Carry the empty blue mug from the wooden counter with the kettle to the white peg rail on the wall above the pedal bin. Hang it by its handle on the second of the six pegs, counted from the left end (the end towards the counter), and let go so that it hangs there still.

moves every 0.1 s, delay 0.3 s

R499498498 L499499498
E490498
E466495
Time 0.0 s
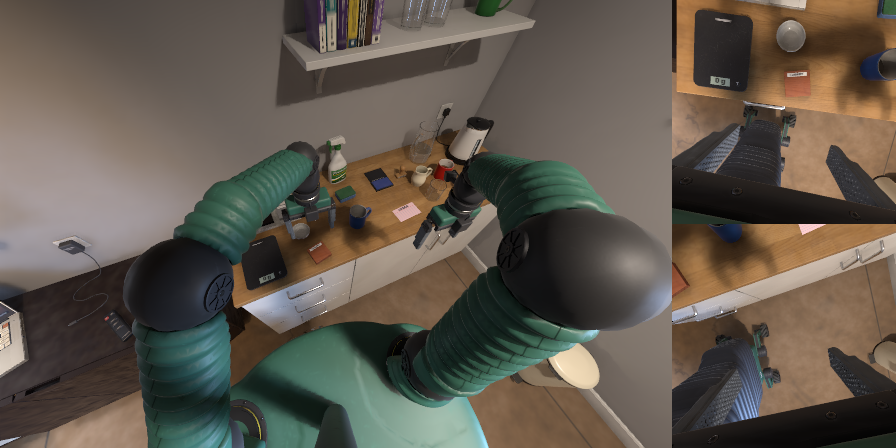C556 R568645336500600500595500532110e542542270 L476646344500600500595500532110e455557271 E481556

E433489
E402484
E383481
L500498499 E380481
E395483
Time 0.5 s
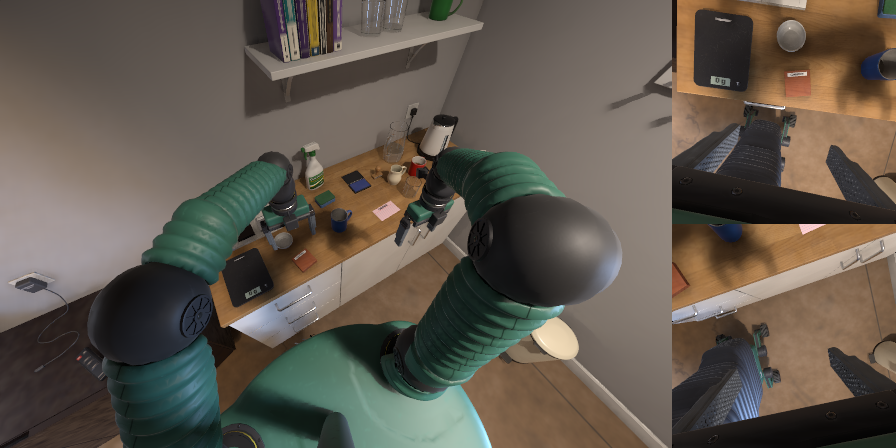C554 R548645346500600500587500549110e535542277 L457646339500600500587500549110e449558263 E471554

E425488
hold
hold
hold
hold
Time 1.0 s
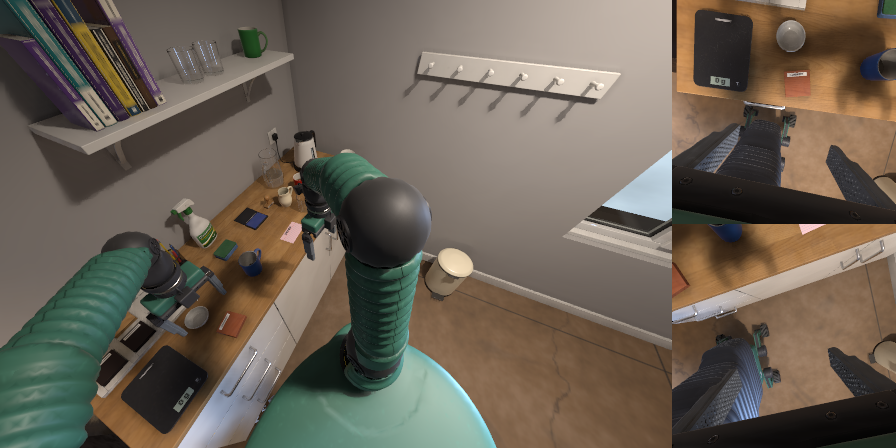C549 R481647356500600500548500588110e506544290 L407648301500600500548500588110e440559233 E439549

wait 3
E505499
E525496
E556490
E590484
E618480
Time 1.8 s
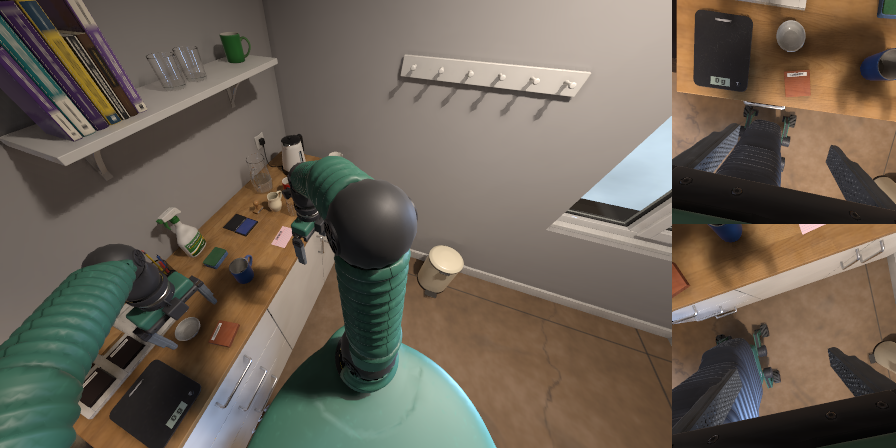C549 R478647356500600500546500589110e505544290 L406648299500600500546500589110e440559232 E438549

E635477
E641476
E633477
E614480
E584485
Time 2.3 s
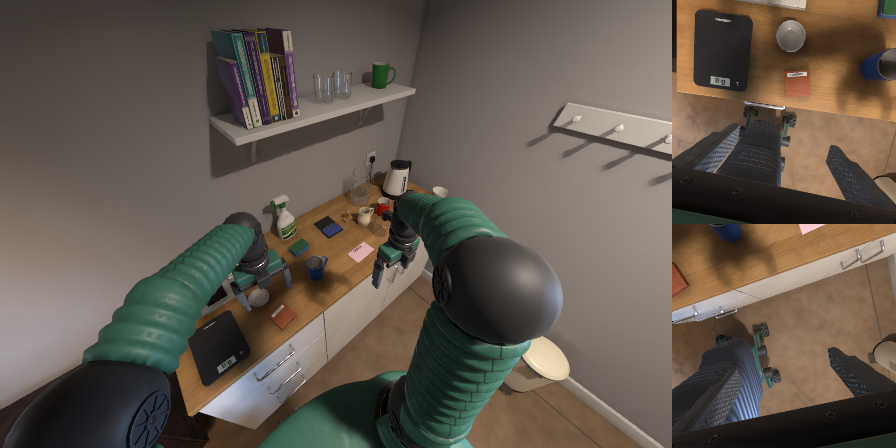C543 R546649345500600500586500550110e534546275 L455650335500600500586500551110e448561260 E470543

E549491
hold
hold
hold
hold
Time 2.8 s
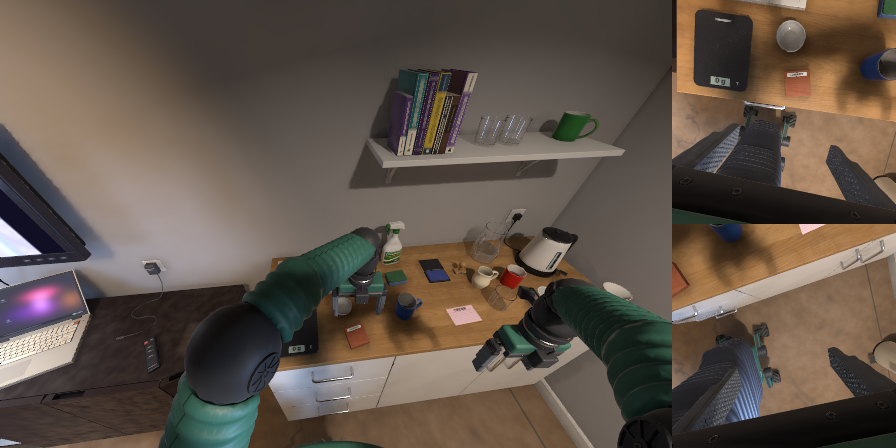C538 R595650304500600500600500501110e551548250 L511651341500600500600500502110e468563278 E499538

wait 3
Le496501503
Le493501506
hold
hold
R499499499
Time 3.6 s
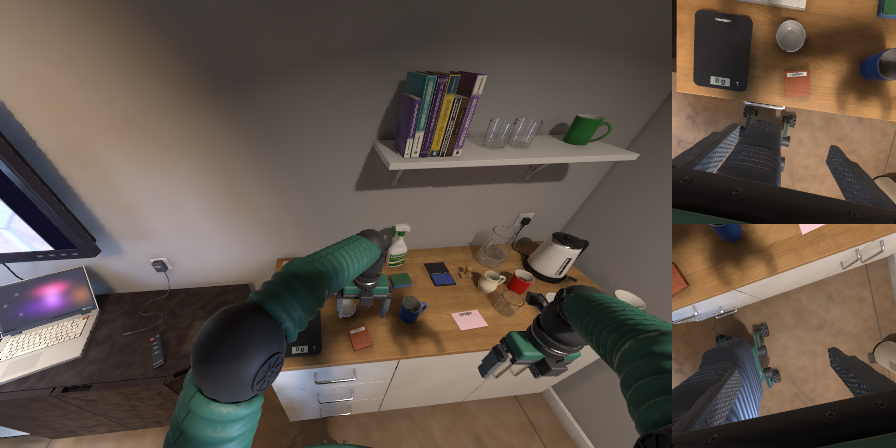C538 R596650303500600500600500500110e551548249 L513651341500600500600500500110e468563279 E500538

hold
hold
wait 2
B502497498
B505491493
B508483488
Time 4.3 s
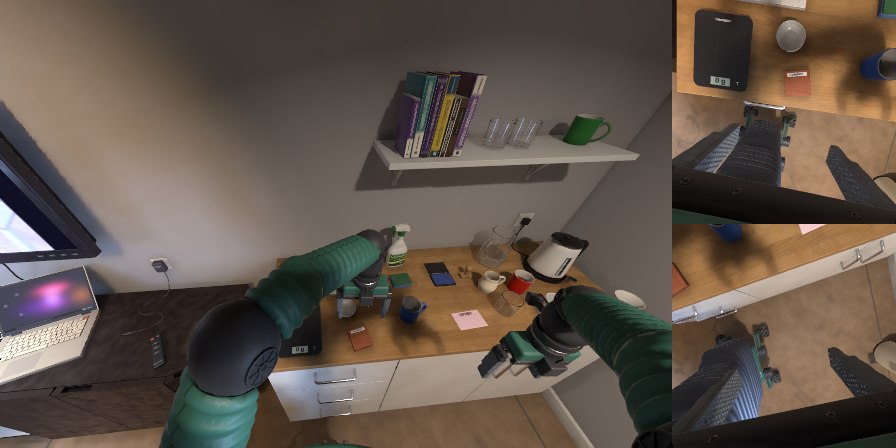C538 R596651303500600500600500500110e551548249 L513651341500600500600500500110e467563280 E500538

B511476483
B515469477
B518463473
B520457469
L503499499 B522452465
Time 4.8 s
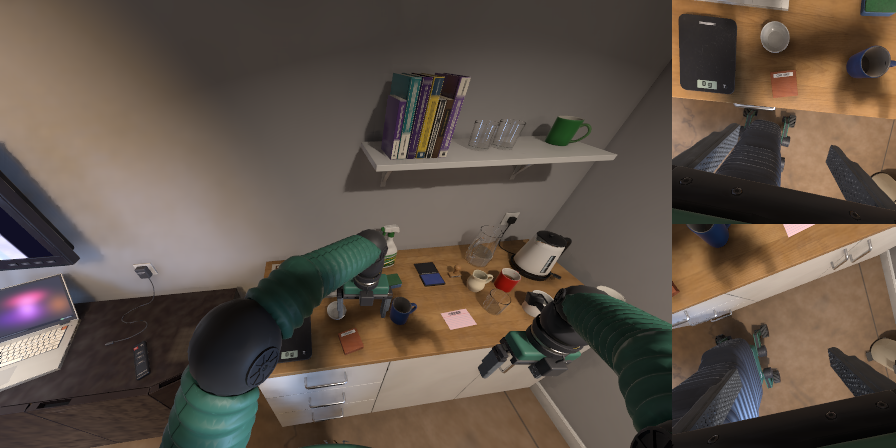C538 R598650303501600500600499500110e553548249 L515651341501600500600499500110e469563280 E500538

B524448462
B526445459
B527441457
B528439455
B529438454
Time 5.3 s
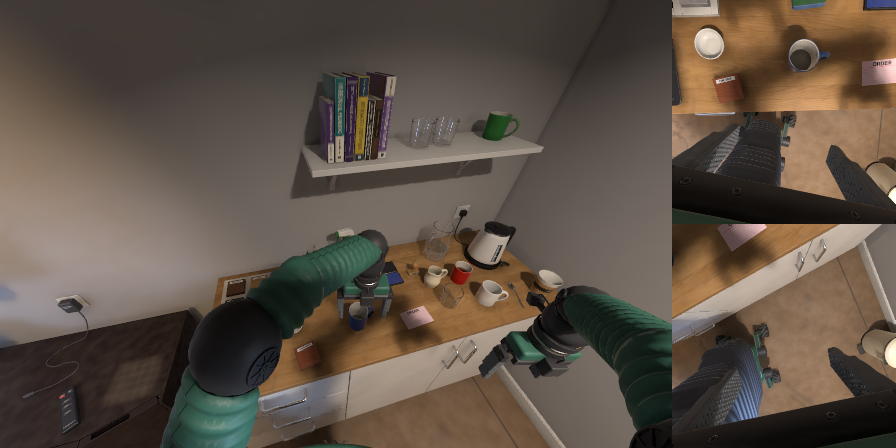C538 R597650303500600500600500500110e549548249 L514651341500600500600500500110e465563278 E500538

B529437454
B528437455
B527439456
B527441457
B526444459
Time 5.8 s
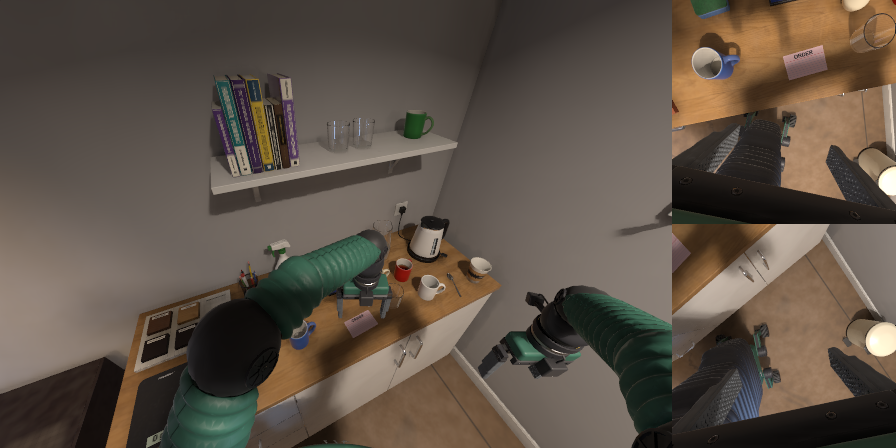C538 R597651303500600500600500500110e548548247 L513652340500600500600500500110e464563277 E500538

B524449462
B522454465
B519458469
B517464474
B514471479
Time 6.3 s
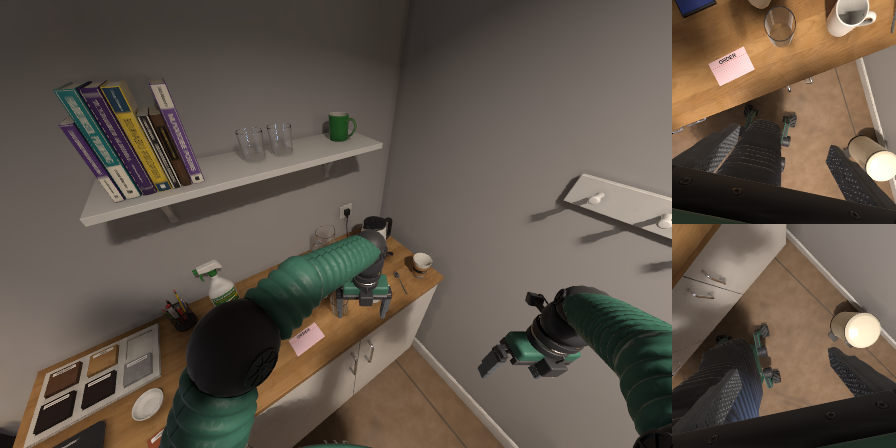C538 R596651303499600500600501500110e547548247 L512652340499600500600501500110e462563277 E500538

B511477483
B508484488
B504492494
hold
hold
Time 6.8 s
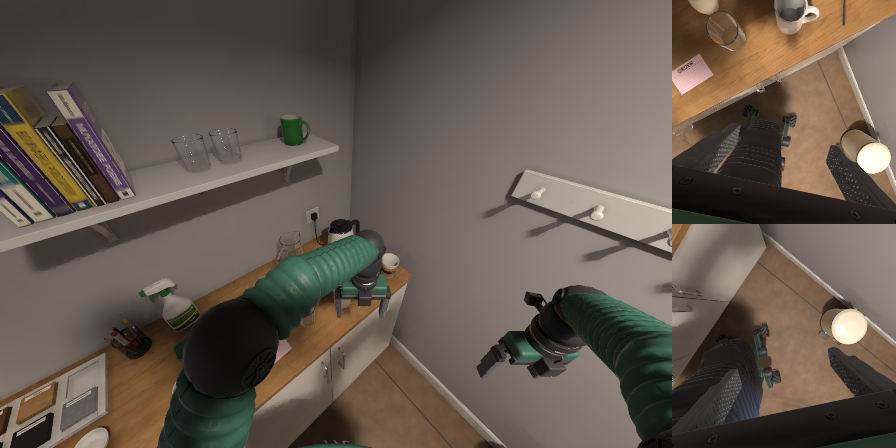C538 R595651303499600500600501500110e547547248 L511652340500600500600500500110e463563279 E500538

hold
hold
hold
hold
hold
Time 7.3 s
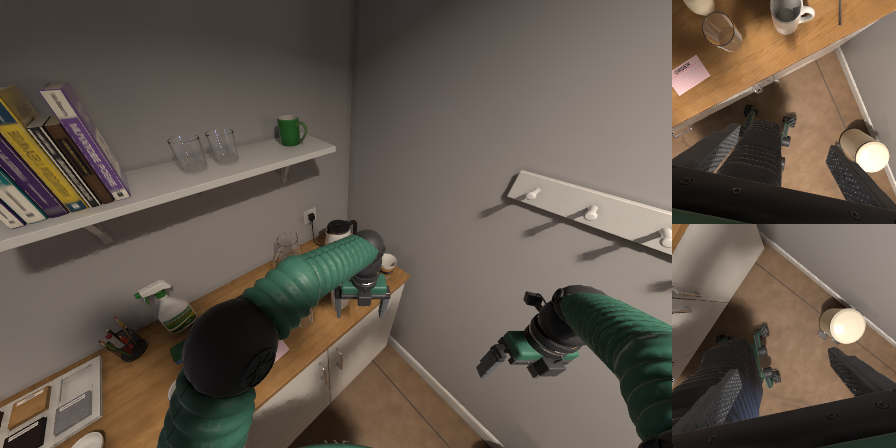C538 R596650303500600500600500500110e551548249 L512651341500600500600500500110e467563280 E500538

hold
hold
hold
R498498499 L485501496498502500497
L470504493496504500493
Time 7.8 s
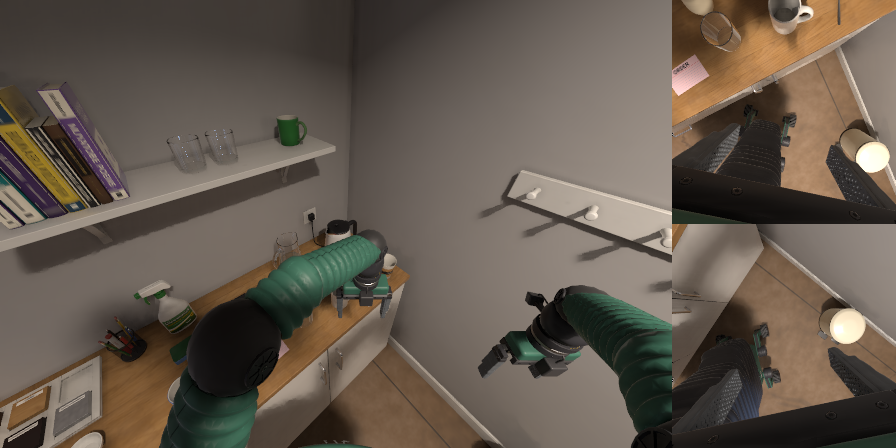C538 R596651303500600500600500500110e551548249 L513652341500600500600500500110e467563280 E500538

L457507489494506500500
L449508486493508500496
L445508486493509501500
L445509486493508501495
L446509486492508502500
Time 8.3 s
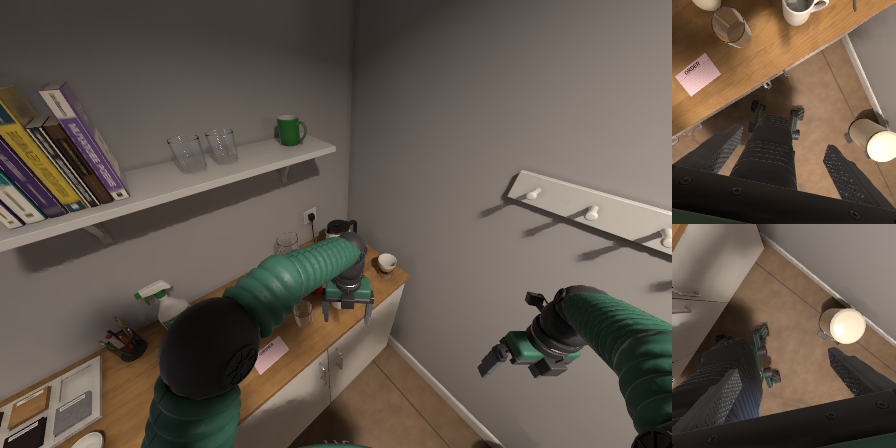C538 R596651303500600500600500500110e551548249 L499654337500600493600500493099e462561279 E500538

L447508485492508502496
L446509486492508502500
L444510487492508502496
L443510486493509503500
L445509486493509503496
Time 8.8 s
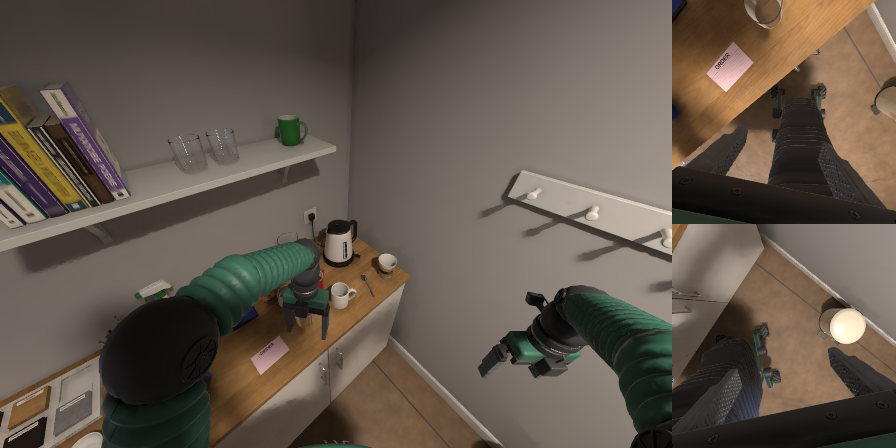C538 R597651303500600500600500500110e551548249 L471660330496598481597500478090e452558277 E500538

L446510487493508504500
L446511488493508504496
L446514487493509504500
L448516486493509504497
L448518487493509504500
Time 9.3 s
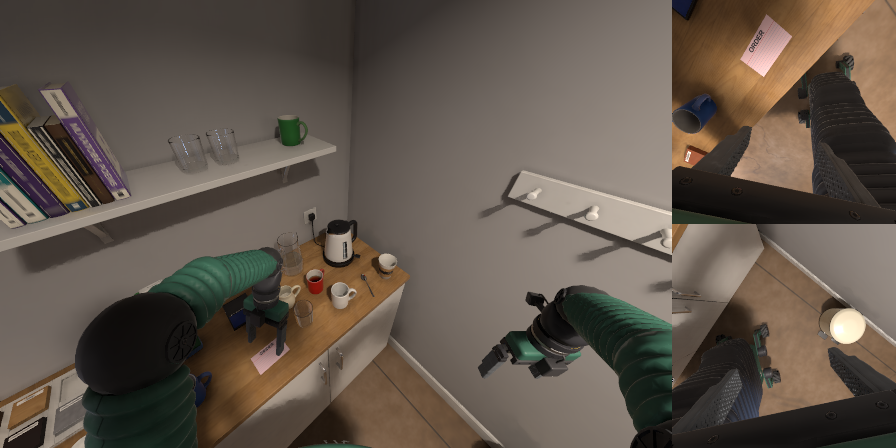C538 R597651303500600500600500500110e552548249 L442666324488594469593500462078e445559279 E500538

L449519487494509505500
L450522488494509505500
L452525488494509505496
L454530488494509505500
L457533487494509506500
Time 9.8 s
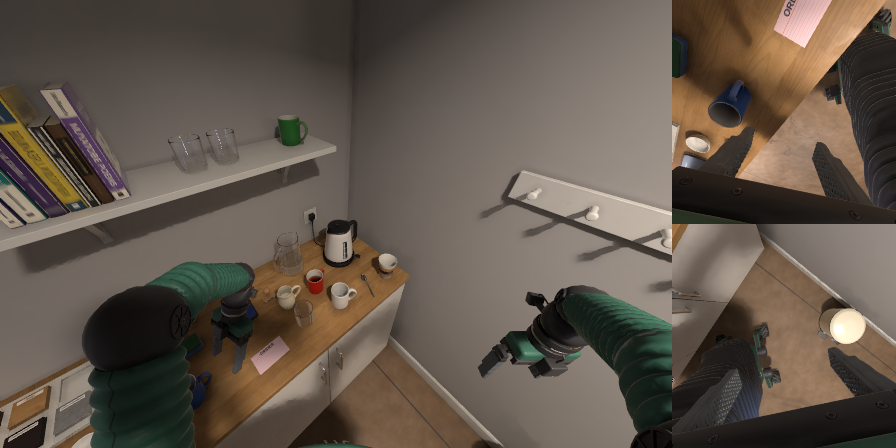C538 R597651303500600500600500500110e552548249 L415676317476588460585500448075e438563285 E500538

L460536487494509506500
L464536488495509505500
L471532491496508505500
L479525493498506504503
L489514497
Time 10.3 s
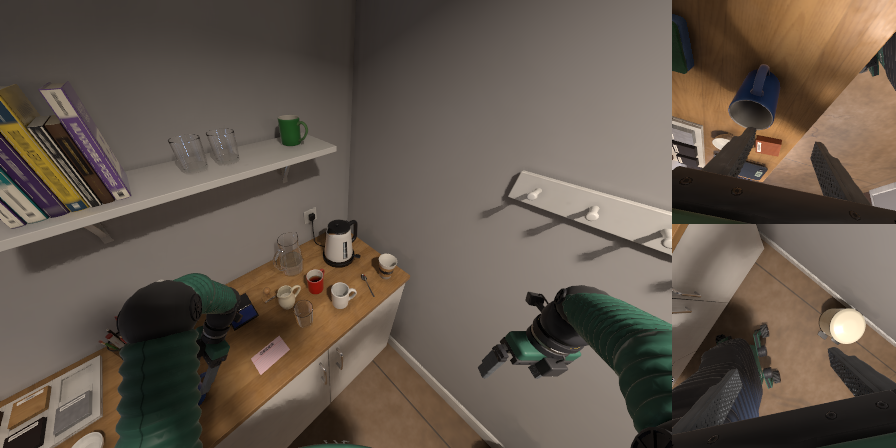C538 R597651303500600500600500500110e552548249 L391694310461580454576499435071e432575296 E500538

L497504499501501501496
hold
hold
hold
hold
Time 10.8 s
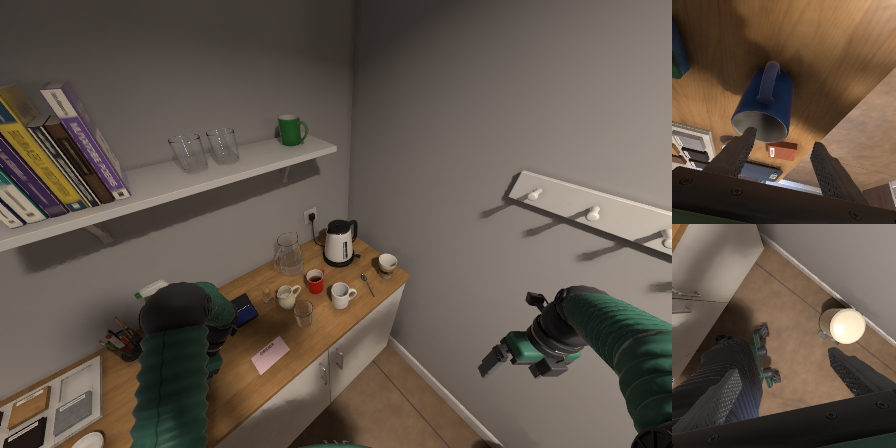C538 R597651303500600500600500500110e552548249 L384703308455577454571499430070e431584302 E500538

hold
hold
L500498498
L500497498
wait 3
L499508499500501500494
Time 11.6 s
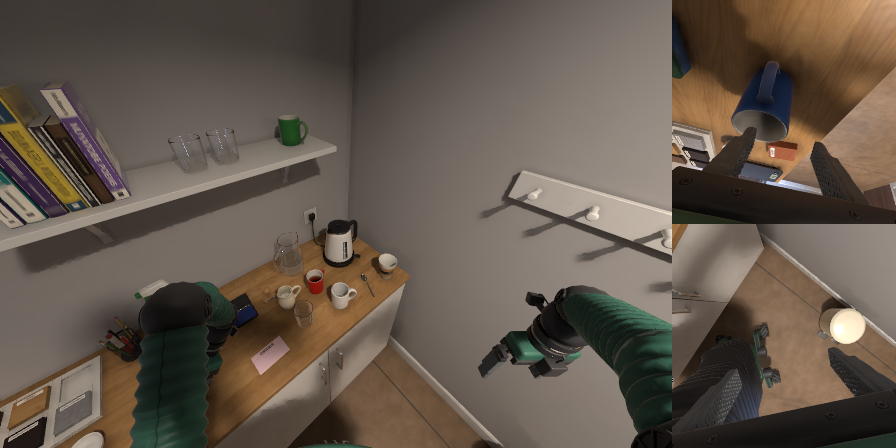C538 R597651303500600500600500500110e552548249 L384703308455577454571500430070e431583302 E500538

L496516499500501500489
L492519495
L490518490500500500497
L489517488
L490514490
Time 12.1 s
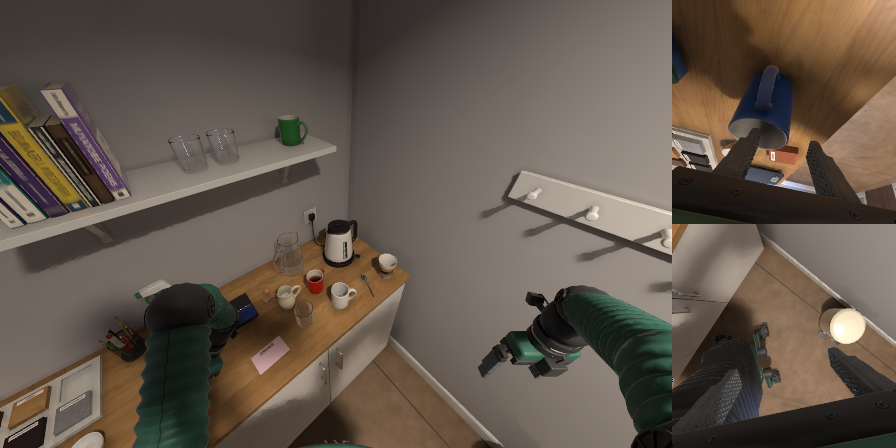C538 R597651303500600500600500500110e552548249 L382707308455577455570500429059e430586303 E500538

L494507494
hold
L501499499
L501499499500500500460
L500499499500500500460
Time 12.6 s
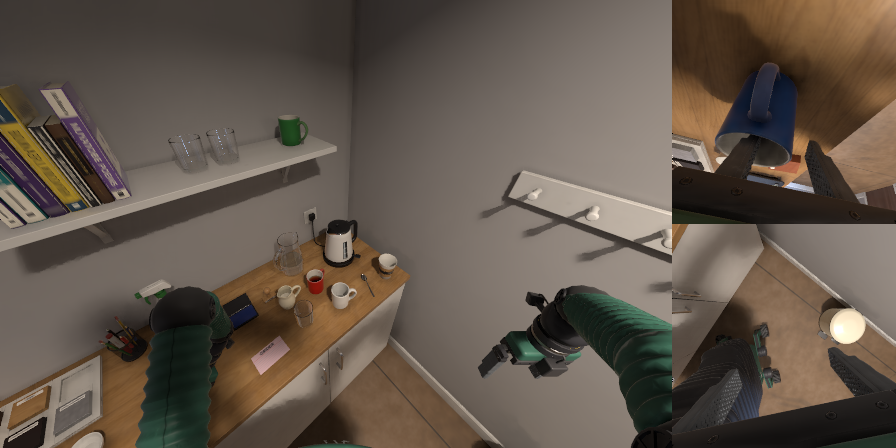C538 R597650303500600500600500500110e552548249 L378714304455576454571500429056e428592306 E500538

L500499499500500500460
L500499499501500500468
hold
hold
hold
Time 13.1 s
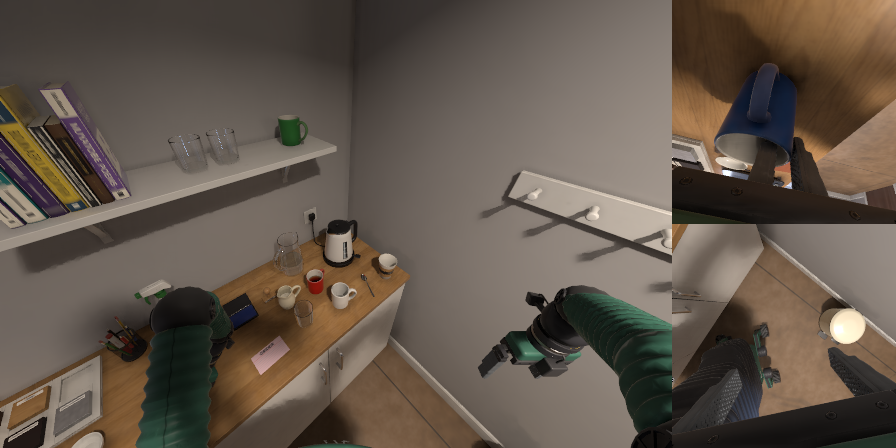C538 R597651303500600500600500500110e552548249 L378715304455576454571500429012e428592306 E500538

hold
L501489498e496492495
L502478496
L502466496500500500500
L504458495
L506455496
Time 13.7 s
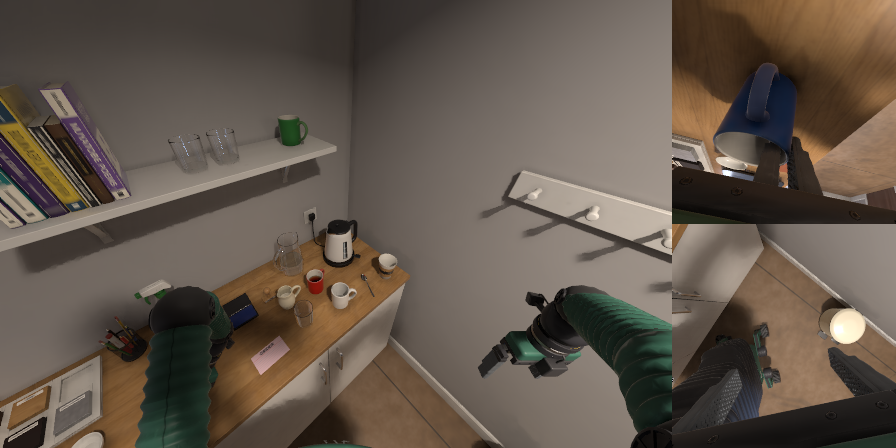C538 R597651303500600500600500500110e552548249 L379713303454577455570500429011e428590305 E500538

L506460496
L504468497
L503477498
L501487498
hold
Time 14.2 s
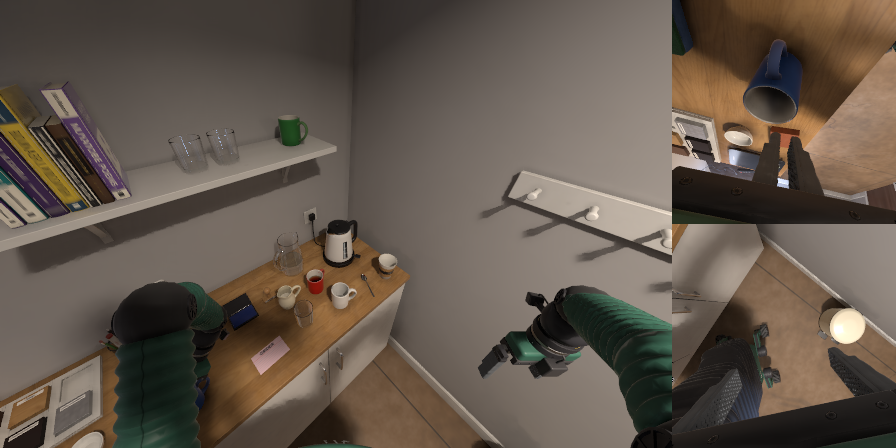C538 R597651303500600500600500500110e552548249 L380694302454577455570500429012e430575295 E500538

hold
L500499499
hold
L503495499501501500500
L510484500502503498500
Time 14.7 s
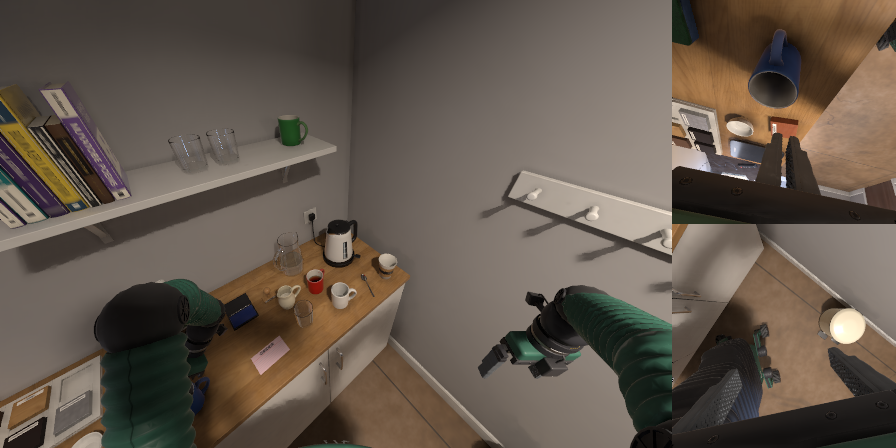C538 R597651303500600500600500500110e552548249 L381688302455577455570500429001e431571292 E500538

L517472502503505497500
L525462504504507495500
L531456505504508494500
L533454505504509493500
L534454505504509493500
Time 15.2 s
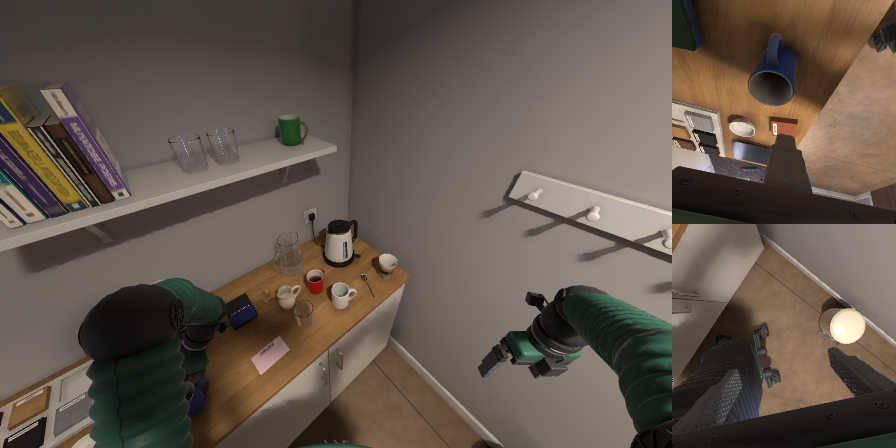C538 R597651303500600500600500500110e552548249 L385682302454579459567500426000e434565286 E500538

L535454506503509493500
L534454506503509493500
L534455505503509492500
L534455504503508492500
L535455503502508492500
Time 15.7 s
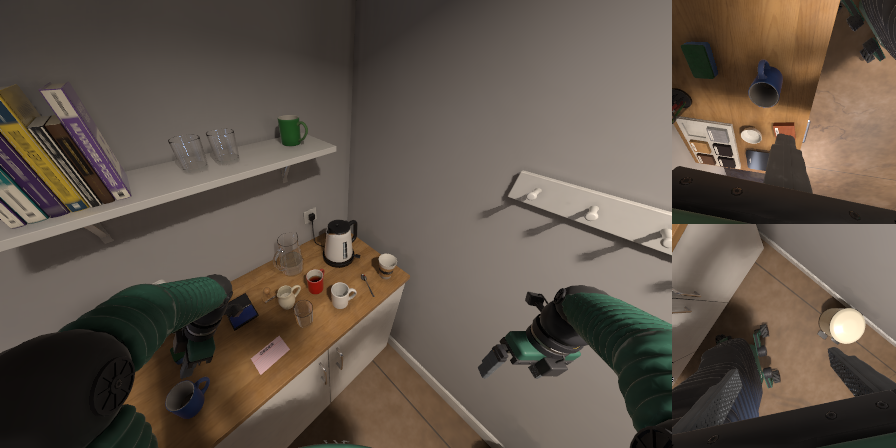C538 R597651303500600500600500500110e552548249 L402658306458587473554500416000e441551263 E500538

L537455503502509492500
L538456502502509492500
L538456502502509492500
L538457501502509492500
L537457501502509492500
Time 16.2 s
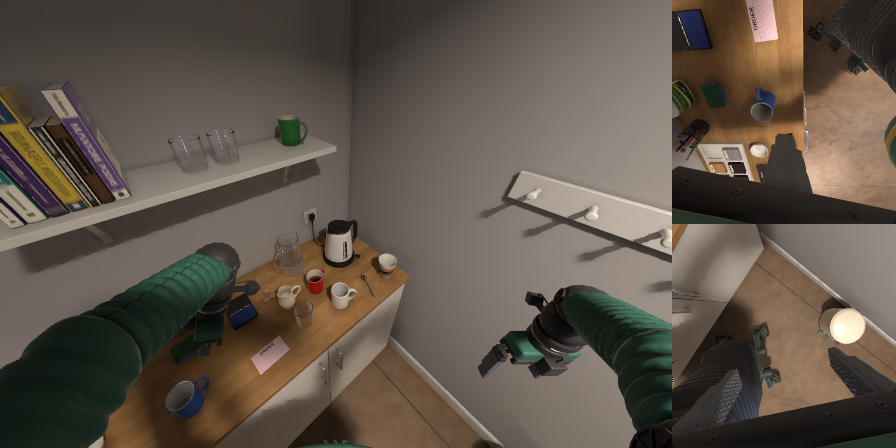C538 R597651303500600500600500500110e552548250 L421634309467593485538499408000e446547244 E500538

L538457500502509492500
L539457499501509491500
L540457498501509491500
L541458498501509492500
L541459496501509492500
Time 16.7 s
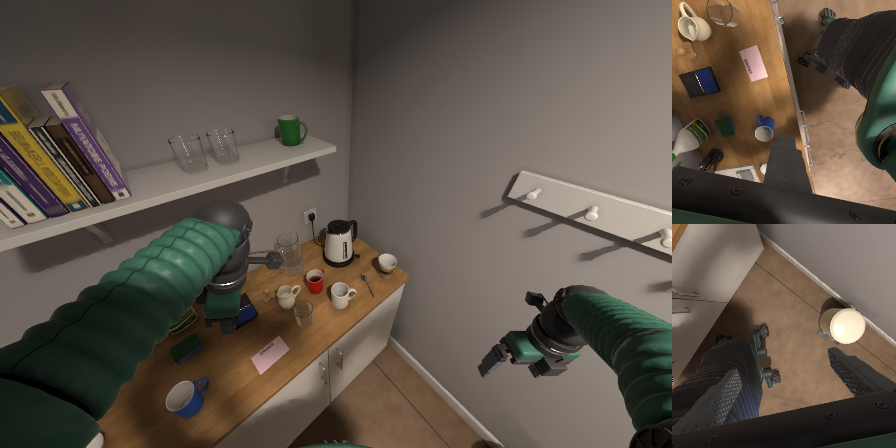C538 R597651303500600500600500500110e552548250 L442611310478597495522500402000e447547236 E500538

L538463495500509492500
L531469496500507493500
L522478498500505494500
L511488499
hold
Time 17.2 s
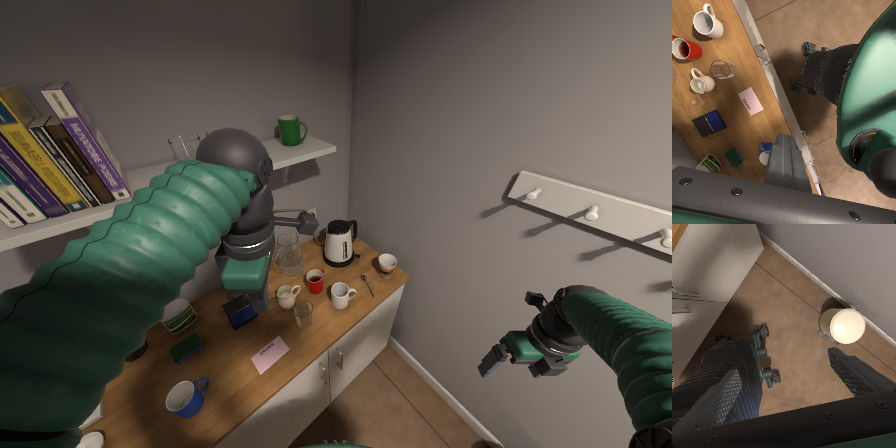C538 R597651303500600500600500500110e552548250 L463590309491600500505500400000e448547238 E500538

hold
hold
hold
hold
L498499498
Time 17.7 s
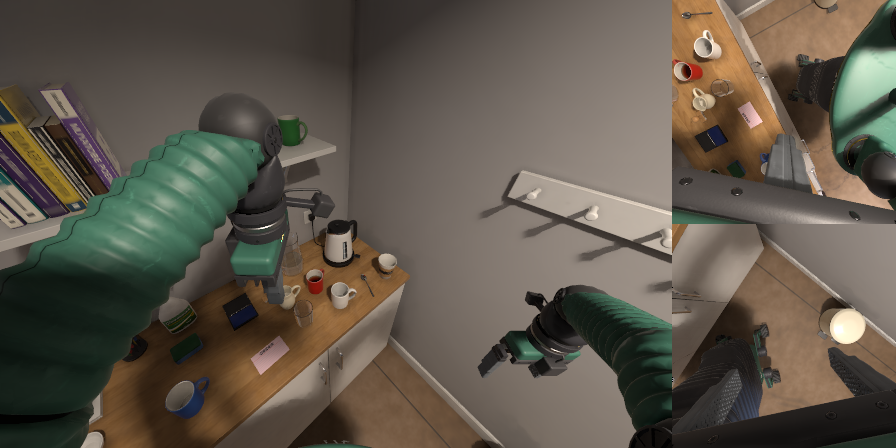C538 R597651303500600500600500500110e551548250 L470584309496600500500500400000e448547240 E500538

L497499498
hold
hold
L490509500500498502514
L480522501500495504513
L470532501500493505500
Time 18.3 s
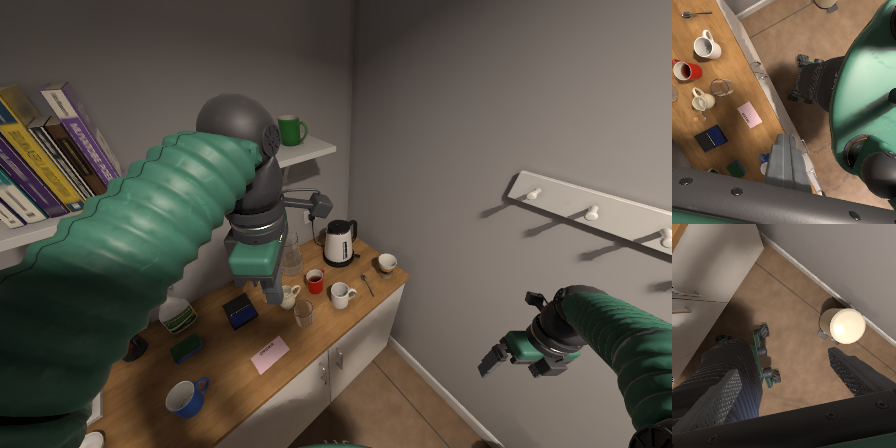C538 R597651303500600500600500500110e551548250 L469584308496600500501500400000e448547240 E500538

L463538501500492506507
L461541501499491507500
L461540501499490508515
L462540502499491508500
L463541503499491507508
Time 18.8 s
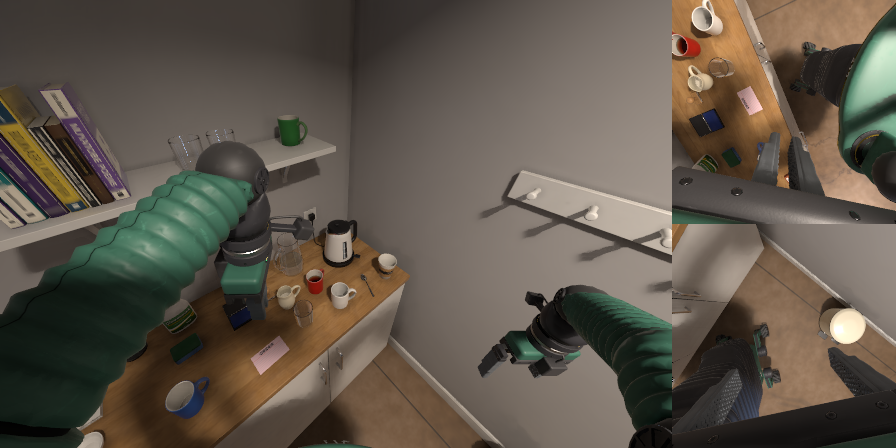C538 R597651303500600500600500500110e551548250 L458597310489599499510500400014e447546236 E500538

L463541502499491507500
L462540501499490508508
L461540501498490508500
L461541501498491507507
L463541500498491507500
